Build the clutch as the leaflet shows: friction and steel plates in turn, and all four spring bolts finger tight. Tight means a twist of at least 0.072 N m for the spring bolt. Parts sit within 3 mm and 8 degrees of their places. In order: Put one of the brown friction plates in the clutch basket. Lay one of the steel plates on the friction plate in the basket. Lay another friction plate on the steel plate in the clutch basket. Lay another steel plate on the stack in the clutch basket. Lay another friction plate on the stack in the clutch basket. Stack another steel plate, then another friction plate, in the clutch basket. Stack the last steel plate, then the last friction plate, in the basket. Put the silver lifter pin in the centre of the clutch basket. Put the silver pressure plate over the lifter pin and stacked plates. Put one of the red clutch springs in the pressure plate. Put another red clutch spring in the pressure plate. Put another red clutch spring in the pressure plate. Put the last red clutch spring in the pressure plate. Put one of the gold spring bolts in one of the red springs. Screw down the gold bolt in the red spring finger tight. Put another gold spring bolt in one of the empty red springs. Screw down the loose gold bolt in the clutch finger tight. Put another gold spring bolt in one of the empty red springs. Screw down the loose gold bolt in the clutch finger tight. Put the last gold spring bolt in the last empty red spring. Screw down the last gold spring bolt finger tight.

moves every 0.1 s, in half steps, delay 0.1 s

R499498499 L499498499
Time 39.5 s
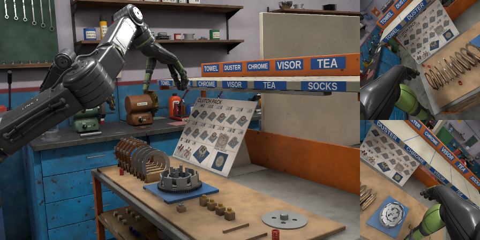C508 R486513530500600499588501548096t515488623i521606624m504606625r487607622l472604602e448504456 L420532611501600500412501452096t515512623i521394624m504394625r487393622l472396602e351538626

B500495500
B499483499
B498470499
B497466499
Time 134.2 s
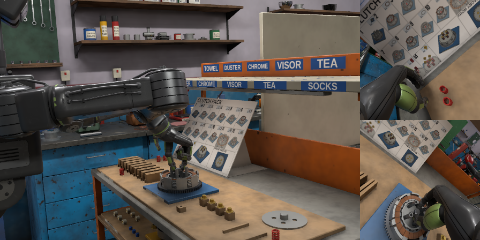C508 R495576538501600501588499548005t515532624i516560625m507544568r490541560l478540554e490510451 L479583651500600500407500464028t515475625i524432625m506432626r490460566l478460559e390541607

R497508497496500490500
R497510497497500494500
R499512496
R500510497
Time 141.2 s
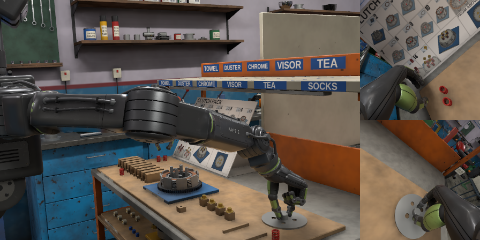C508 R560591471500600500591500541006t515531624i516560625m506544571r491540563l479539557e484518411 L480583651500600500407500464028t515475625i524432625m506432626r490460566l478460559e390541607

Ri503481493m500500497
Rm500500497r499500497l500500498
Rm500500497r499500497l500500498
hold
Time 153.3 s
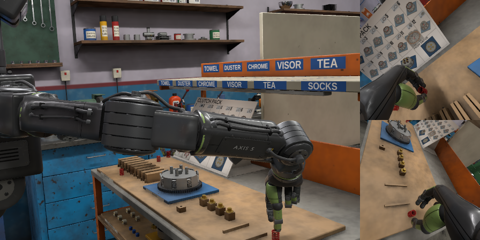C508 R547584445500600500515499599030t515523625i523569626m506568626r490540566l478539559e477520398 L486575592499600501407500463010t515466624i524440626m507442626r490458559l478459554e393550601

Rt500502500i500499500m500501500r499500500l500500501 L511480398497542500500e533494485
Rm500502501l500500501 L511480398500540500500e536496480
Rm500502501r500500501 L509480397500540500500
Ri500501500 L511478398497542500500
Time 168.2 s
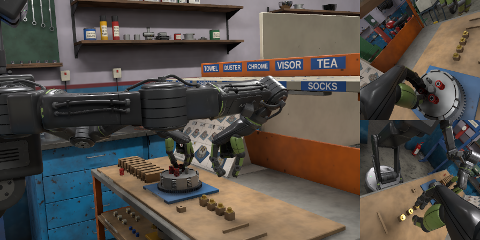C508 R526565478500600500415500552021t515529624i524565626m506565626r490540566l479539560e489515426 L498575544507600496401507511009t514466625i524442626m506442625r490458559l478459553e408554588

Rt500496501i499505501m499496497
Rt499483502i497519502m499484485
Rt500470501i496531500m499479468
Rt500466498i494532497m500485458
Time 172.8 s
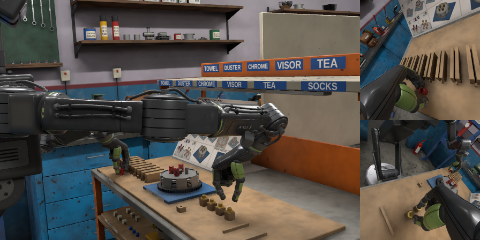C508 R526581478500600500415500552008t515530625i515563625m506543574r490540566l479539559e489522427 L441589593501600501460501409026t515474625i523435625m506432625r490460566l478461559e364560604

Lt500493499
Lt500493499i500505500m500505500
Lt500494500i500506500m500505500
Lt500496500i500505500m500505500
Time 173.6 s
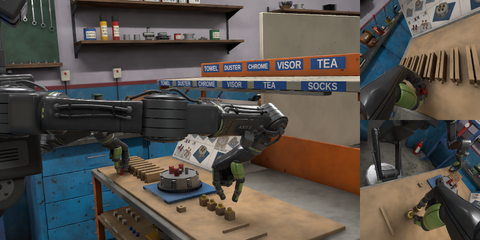C508 R526581478500600500415500552008t515530625i515563625m506543574r490540566l479539559e489522427 L441589593501600500459501409010t515467624i524442626m506441626r490460566l478461559e364560604

Lr500500497l501500497
Lt500496499r500499498
Lr500499498l500499498
hold
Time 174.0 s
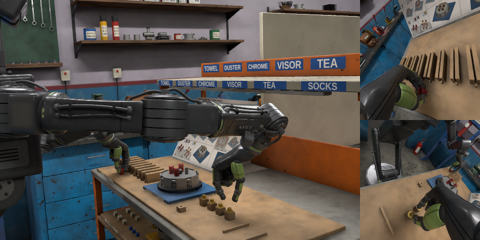C508 R526581478500600500415500552008t515530625i515563625m506543574r490540566l479539559e489522427 L441589593501600500459501409010t515466624i524441625m506440625r490459562l479460556e364560604

L497494500
L497476500
L502456496r500500499l501500499
L522450479t501495499e552484503
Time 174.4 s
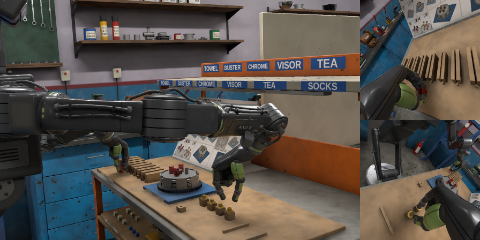C508 R526581478500600500415500552008t515530625i515563625m506543574r490540566l479539559e489522427 L441586593501600500460501409010t515466624i524441625m506440625r490459561l478460555e364560604

L542454460e577452515
L555464445e596424516
L564474436t501494499e605424502
L572478431500502500500r500499499l500500499e608438483
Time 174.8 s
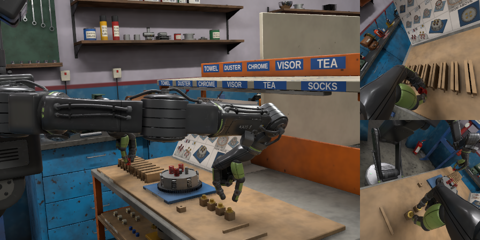C508 R526581478500600500415500552008t515530625i515563625m506543574r490540566l479539559e489521427 L451577583501600501459501409010t515466624i524441625m506440625r490459560l479460554e380550607

L574478430e604448467
L572478428e596456458
L572478428500502500500e592456448
L572478428e586442445
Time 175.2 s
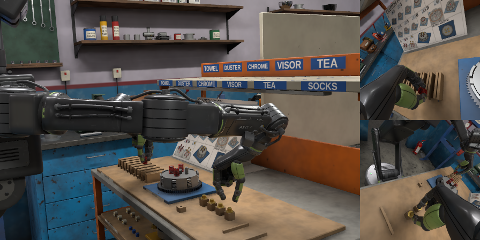C508 R526581478500600500415500552008t515530625i515563625m506543574r490540566l479539559e489522427 L471572565500600501458501409010t515465624i524441626m506440625r490458559l479460554e408535597

L572478428499502499500e578432442
L572478431e571428435
L572476431e564426428
L572478431e558446419
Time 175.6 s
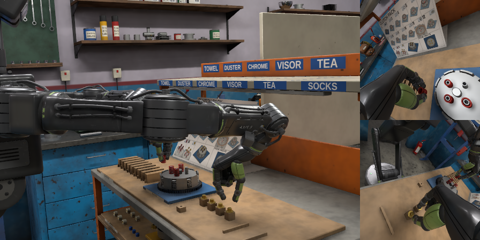C508 R526581478500600500415500552008t515530625i515563625m506543574r490540566l479539559e489521427 L485569550500600501457501410010t515465624i524441626m506440625r490458559l479460554e420524587

L572478431499502499500
L556488443
L536506463
L519510482
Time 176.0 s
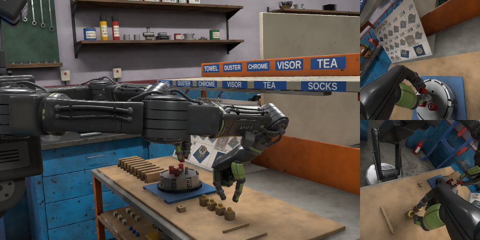C508 R526581478500600500415500552008t515530625i515563625m506543574r490540566l479539559e489522427 L500566536500600500456500410010t515465624i524441626m506440625r490458559l479460554e431516569

hold
hold
hold
R497512500500498500500 L497504497499502496500
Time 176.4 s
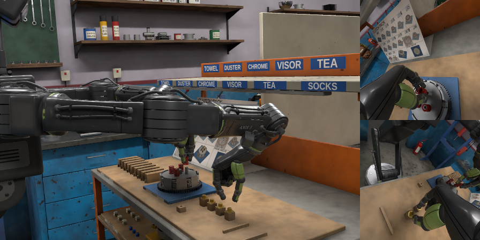C508 R526581478500600500415500552008t515530625i515563625m506543574r490540566l479539559e489522427 L501567535501600500456500410010t515465624i524441626m506440625r490458559l479460554e433517565

R497526497 L499510496497504494500
R497530500 L499516499
R496526501 L496518501
R496514501 L496524501
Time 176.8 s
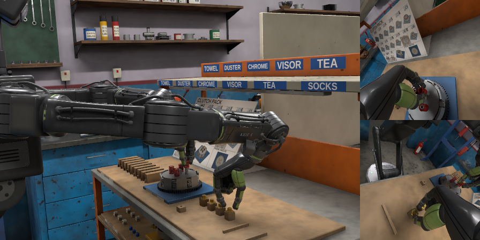C508 R526587478500600500414499551008t515530625i515563625m506543574r490540566l479539559e489525428 L502571534503600499455501411010t515465624i524441626m506440625r490458559l479460554e432520566

L497526503
L496516501
hold
hold
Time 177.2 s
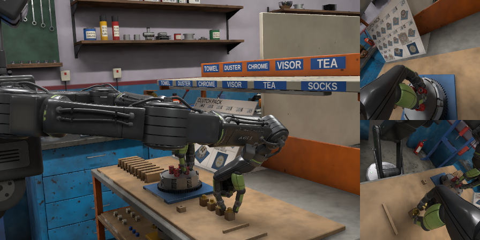C508 R526588478500600500414500551008t515530625i515563625m506543574r490540566l479539559e489525428 L502575535503600499455501411010t515465624i524441626m506440625r490458559l479460554e432522566

hold
Rt500507499i501495500 Lt500497499i500502499m500501500
Lt500499500i500501500m500501500
Rt500506500i501495500 Lt500502500i500498500m500498500
Rt500501500i500499500 Lt500504500i500496500m500496500
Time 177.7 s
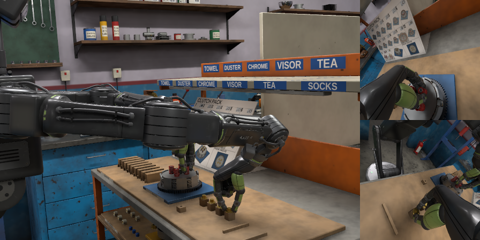C508 R526588478500600500414500551002t515535624i516560626m506543574r490540566l479539559e489525428 L502575535503600499455501411011t515466625i524440626m506439625r490458559l479460554e432522566

Rt500505498i500495498m500500498r500500499l500500499 Lt500504500i500495500m500495500
Rt501507497i501493497m500500497r500500497l501500497 Lt500504500m500497500r500500501l500500501
Rt500508498i501493498m500500497 Lm500500499r500501503l500500502
Rm500500497r500500497l501501497 Lm500501500r500501505l500500503
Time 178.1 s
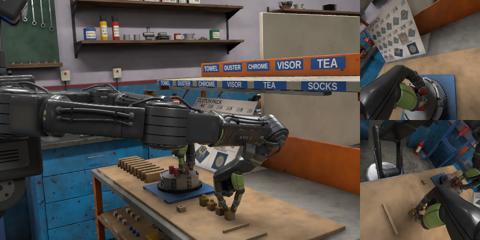C508 R526588478500600500414500551000t515536624i516557625m506544572r490540564l479539557e489525428 L502575535503600499455501411020t515470625i524435626m506435625r490458560l478460554e432522566

Rm500500497r500500497 Lr500501505
Rt501507498m500500497r500500497l500500498 Lr500501503l500500502
Rm500500497r500500497l500500498 Lr500500502l500500502
hold
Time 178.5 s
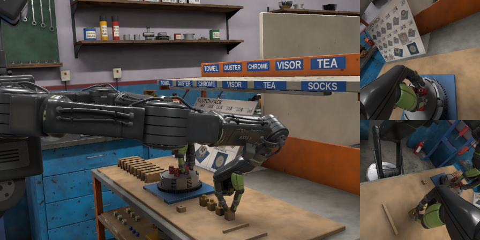C508 R526587478500600500414500551000t515536624i516557625m507544569r490540561l479540555e489525428 L502575535503600499455501411021t515471625i524435626m506435625r490460565l478460557e432522566

Rm500500497r500501498l500501498
R497490500 L497486500l501501501
R497474500 L497464500e500478500
R494452503m500501499r499501499e503492500 L484452515500506500500e492468521
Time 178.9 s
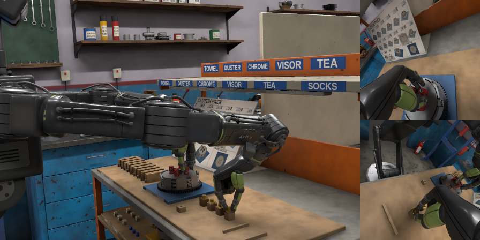C508 R526585478500600500414500551000t515536624i516557625m507544565r490541558l478541552e489524428 L502571534503600499455500411021t515471625i524435626m506435625r490459566l479460559e432520566

R491432508e503470497 L461452540500514500500
R478436529500498500500 L443464560500522500500e456478587
R460452560500494500500 L433474572499526501500
R449468582500492500500 L430476575499526501500
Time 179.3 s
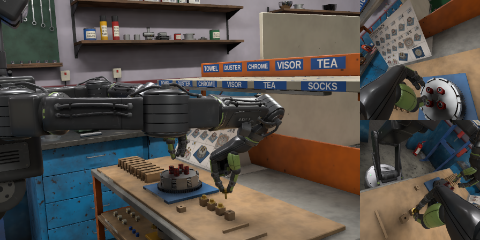C508 R523574482500600500414500550000t515536624i516557625m507545565r490541558l478541552e489519427 L493564544503600499444501417021t515471625i524435626m506436625r490459566l479461559e427516579

R446484585500494500500 L430486575500526503500
R446484585500494500500 L432482573501528501500
R446482585500494500500 L430482572501528501500e406492576
R444482586500494500500 L430482572500526503500e399492568
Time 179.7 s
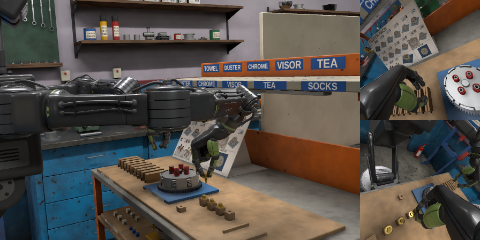C508 R512570501500600500411500545000t515536624i516557625m507545565r490541558l478541552e490517434 L478560561502600499428501431021t515471625i524435626m506436625r490459566l479461559e409514599

R444482586500494500500 L429484573499526501500e390496561
R446484585501492501500 L430484572499528501500e381494552
R446484585503492500500e496494568 L432482573500528500500
R447484584501494499500 L430482572500526500500
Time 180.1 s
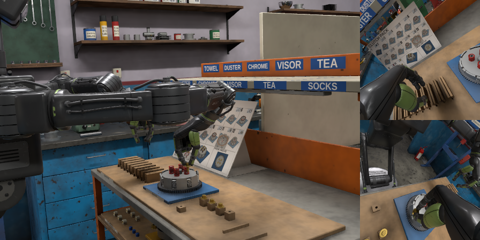C508 R500567521499600500409499540000t515536624i516557625m507545565r490541558l478541552e490516447 L463557577501600499415501447021t515471625i524435626m506436625r490459566l479461559e384512613

R447480584501494499500 L433480572500526500500
R455494568500494500500 L432486571500528503500
R469508546 L435482571500528503500
R484512524 L443490560500524500500
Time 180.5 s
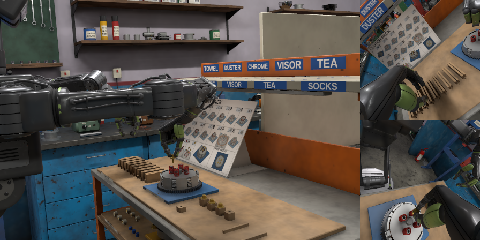C508 R490565538500600499407500536000t515536624i516557625m507545565r490541558l478541552e488515462 L448554594500600500406500466021t515471625i524435626m506436625r490459566l479461559e357513617

R494506506 L462504539500516500500
L480510519501508501500
hold
L499500499500500500500
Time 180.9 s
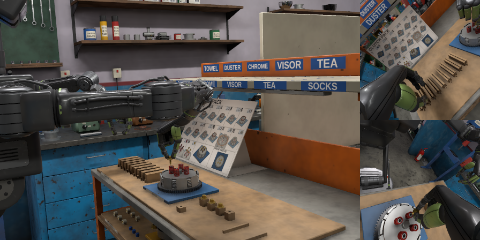C508 R488566540500600500407500536000t515536624i516557625m507545565r490541558l478541552e487517465 L441554603500600500403500476021t515471625i524435626m506436625r490459566l479461559e343515616

hold
hold
hold
L499498496
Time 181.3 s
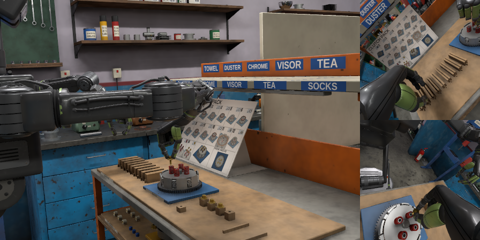C508 R488566540500600500407500536000t515536624i516557625m507545565r490541558l478541552e487517465 L441555603500600500403500476021t515471625i524435626m506436625r490459566l479461559e343515616

R500498494 L500498494
L502498493
hold
hold
hold
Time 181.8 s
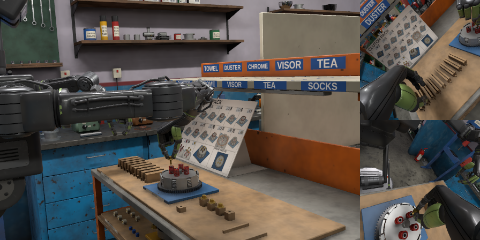C508 R489567540500600500407500536000t515536624i516557625m507545565r490541558l478541552e487517464 L441555602500600500403500476021t515471625i524435626m506436625r490459566l479461559e343515616

R499502496
R499506496
R502508496e500498503
R500506497
R499504499
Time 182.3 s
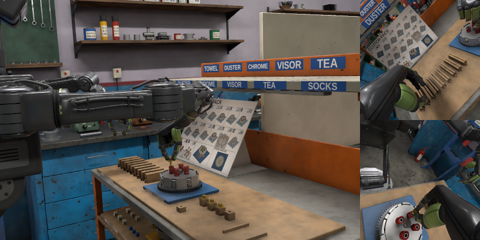C508 R489568539500600500407500536000t515536624i516557625m507545565r490541558l478541552e487517464 L441555602500600500403500476021t515471625i524435626m506436625r490459566l479461559e343515616

R497506497
hold
hold
hold
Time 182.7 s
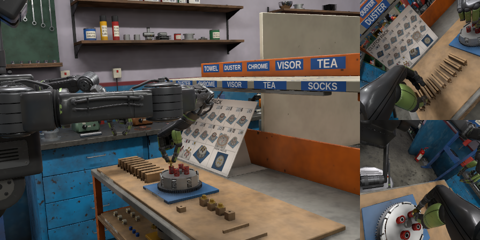C508 R489569539500600500407500536000t515536624i516557625m507545565r490541558l478541552e487517464 L441555602500600500403500476021t515471625i524435626m506436625r490459566l479461559e343515616

R497508497t501511496i502489496r500501500
R497514497500504500500t502516494i503484494
R499510499500530500500m500500499r500501499l500501499
R499500499501562499500t502518494
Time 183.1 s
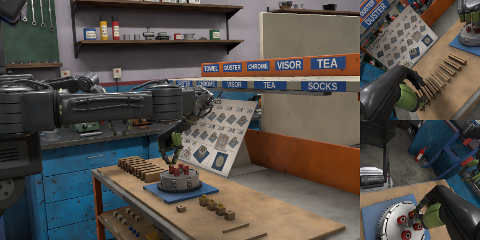C508 R489571539500600500408500540000t515536624i517555625m507545565r490542558l478541552e488518462 L441555602500600500403500476021t515471625i524435626m506436625r490459566l479461559e343515616

R500500497501586499500t502518494m500500498e516484418
R500500497500598500500t503518494r500501499
R500500497501592501500e503450436
R500500497503582500500
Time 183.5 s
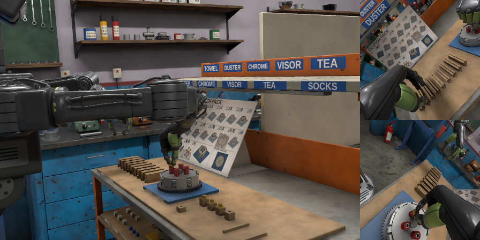C508 R489571539500600499444501583000t514536624i517555625m507545563r490543557l478542551e490515448 L441554602500600500403500476021t515471625i524435626m506436625r490459566l479461559e343514616

R500500497500574500500
R500500497500564500500
R500500497501558499500t505518493e486432511
R500500497500558500500e488450514
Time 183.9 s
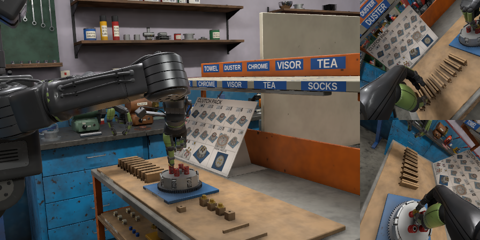C508 R489571539500600500502500600000t514536624i517555625m507545563r490543556l478542551e488497443 L441555602500600500403500476021t515471625i524435626m506436625r490459566l479461559e343515616

R499500496499560501500e498494510
R499500496500566500500e508532506
R500500497501572499500e510544516
R500500497500584500500
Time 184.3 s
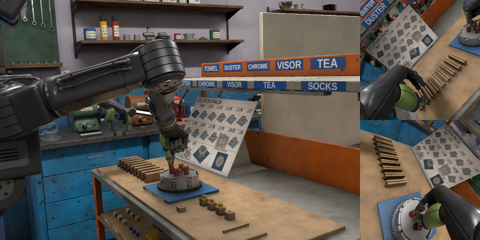C508 R489571539500600500548500588000t514537624i517556625m507545563r490543556l478542551e489500445 L441555602500600500403500476021t515471625i524435626m506436625r490459566l479461559e343515616

R499500496500596500500t506517494
R499500496500604500500
R497500497500606500500
R497500497499606501500e477506594
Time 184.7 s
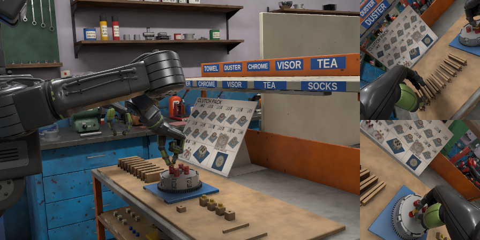C508 R489571539500600501594500534000t515536624i517556625m507545563r490543556l478542551e487502461 L441555602500600500403500476021t515471625i524435626m506436625r490459566l479461559e343515616

R497500497499606501500e470500593
R497500497499606501500
R497500497499606501500e467522578
R497500497499606501500e461512575
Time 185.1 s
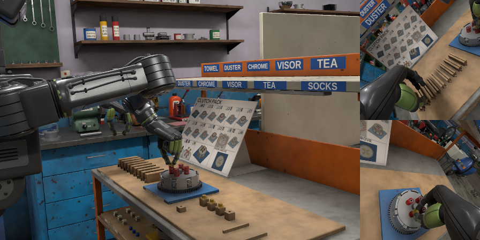C508 R489571539500600501594500466000t515536624i517556625m507545563r490543556l478542551e482503475 L441555602500600500403500476021t515471625i524435626m506436625r490459566l479461559e343515616

R496498498499606501500e466532566
R496500498500606503500
R496500496500604503500e468520547
R496500496500578503500e472500538
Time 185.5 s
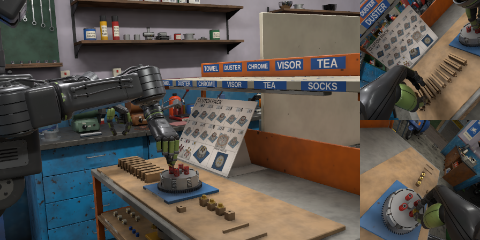C508 R489571539501600501541500409000t515537624i517556625m507545563r490543556l478542551e476510488 L441555602500600500403500476021t515471625i524435626m506436625r490459566l479461559e343515616

R496500498500536503500
hold
hold
R497498497501498501500i502486495
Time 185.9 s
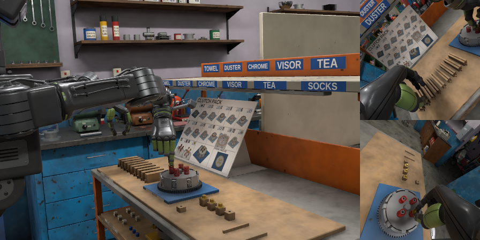C508 R489571539501600500506500400000t516536624i517556625m507545563r490543556l478542551e472509492 L441555602500600500403500476021t515471625i524435626m506436625r490459566l479461559e343515616

R499498496501494501500t502508498i501493498
R499498496500482503500t499500500i499500500
R500498494499450501500t499498500i499502500e513502482
R500498494500418500500t500496500i500504500e526504467
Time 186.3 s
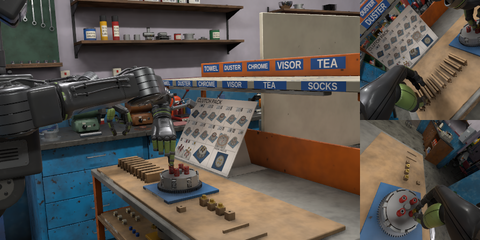C508 R489571539500600500518500402001t516535625i517557626m507545563r490543556l478542551e474509490 L441555602500600500403500476021t515471625i524435626m506436625r490459566l479461559e343515616

R500496497501404499500i500504500
R500496497501400499500t500498500e525466454
R500498497500400500500m500499503r500498502l500499502
R500498497500400500500t499499500i499502500m500499504r500499503
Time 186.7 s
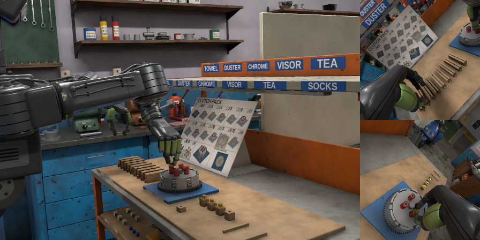C508 R489571539500600500573500432006t516532625i517561626m507545563r490543556l478542551e479506482 L441555602500600500403500476021t515471625i524435626m506436625r490459566l479461559e343514616

R500498497500402500500m500498505r500498507l501498505e526476434
R499498499500402500500m500500506l500499504
R499498499500400500500m500500504r500500504l500500503e523486420
R499498499500400500500r500500502l500500502
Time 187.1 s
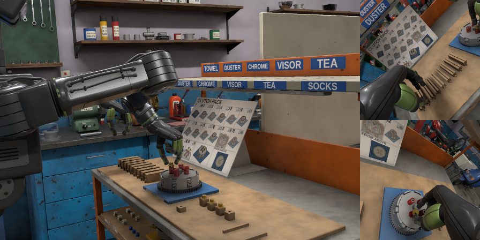C508 R489571539500600500599500512007t515531625i516563626m507543570r490541563l478540556e486499463 L441555602500600500403500476021t515471625i524435626m506436625r490459566l479461559e343515616

R500496497500400500500m499500502r500500502
R501498499501402501500l501500501e512504422
R501498499501410501500m500500502l501500501
R499498499501420501500m500500502
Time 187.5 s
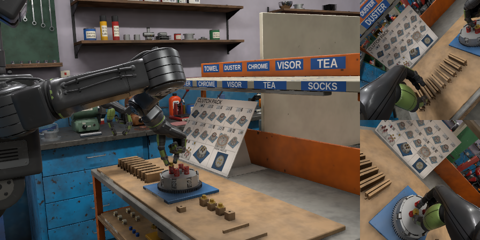C508 R489571539500600499570500571007t515531625i516563626m506543572r490541565l478540558e488500449 L441555602500600500403500476021t515471625i524435626m506436625r490459566l479461559e343515616

R499500499501426501500m500500502r500499501
R501498499501434501500l500499501
R503498500500438500500
R501498499500440500500e507546496
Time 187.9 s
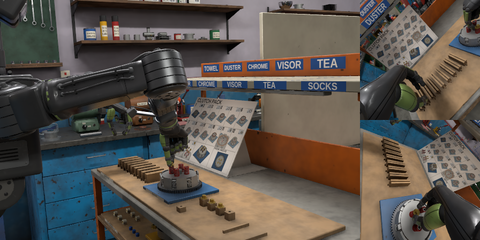C508 R489571539500600500515500599007t515531625i516563626m506543574r490540566l479539559e489503442 L441555602500600500403500476021t515471625i524435626m506436625r490459566l479461559e343515616

R499498499501434501500e509578497
R499498496500430500500e505592514 Le503498500
R499500496500424500500e499588534
R497500497500412500500
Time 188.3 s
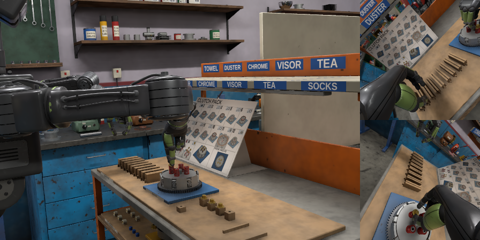C508 R489571539500600500472500596007t515531625i516563626m506543574r490540566l478539559e491516442 L441555602500600500403500476021t515471625i524435626m506436625r490459566l479461559e343514616

R499500499500402500500
R497500500500398500500
R496500498500414500500
R497498497501454499500
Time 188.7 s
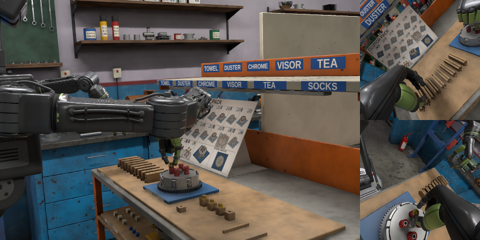C508 R489571539499600500416499554007t515531625i516563626m506543574r490540566l478539559e488525459 L441555602500600500403500476021t515471625i524435626m506436625r490459566l479461559e343514616

hold
hold
hold
hold
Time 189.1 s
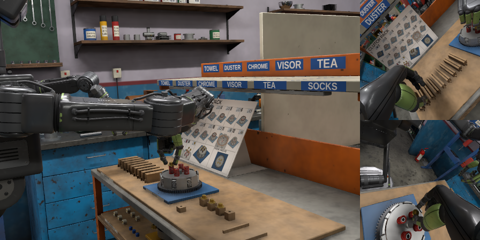C508 R488571539500600501407499536007t515531625i516563626m506543574r490540566l478539559e487525464 L441555602500600500403500476021t515471625i524435626m506436625r490459566l479461559e343514616

hold
R500500500
hold
hold
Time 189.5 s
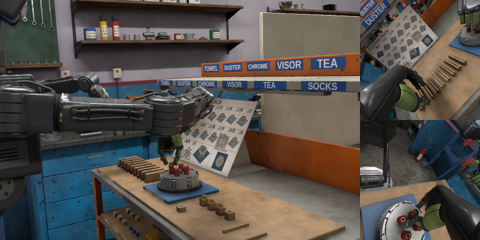C508 R489571540500600501407500536007t515531625i516563626m506543574r490540566l478539559e487525465 L441555602500600500403500476021t515471625i524435626m506436625r490459566l479461559e343514616

Rt500504500i500496500
Rt500506500i500495500
Rt500506500i500494500
Rt500500499i501494500
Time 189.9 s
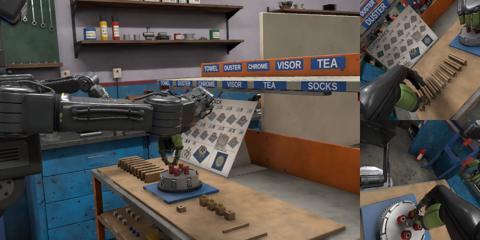C508 R489572540500600500407500536003t515533625i516559626m506543574r490540566l478539559e487525465 L441555602500600500403500476021t515471625i524435626m506436625r490459566l479461559e343514616

Rt500505499i500497499
Rt501510497i501493497m500500499r500501498l500500499
Rt501512497i502491497m500500497r500500497l501501498
Rt501512497i502491497r500500497l501500497
R497500497500502500500t501513496i502490496m500500497r500500497l501500497
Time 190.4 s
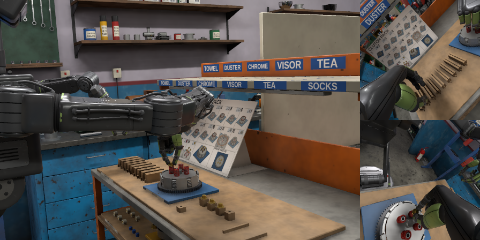C508 R489571540500600501407500536000t515535625i517556625m506543572r490540564l479539558e487525465 L441555602500600500403500476021t515471625i524435626m506436625r490459566l479461559e343514616

R497500497500524500500t501514496i501489496m500500497r500500497
R500500497500556500500t501515495i501489496m500500497r500500497l500501498e514500445
R500502497500582500500t502516495i501488496m500500497l500501498
R500502497500596500500t503517494i502487495m500500497r500501498l500501498
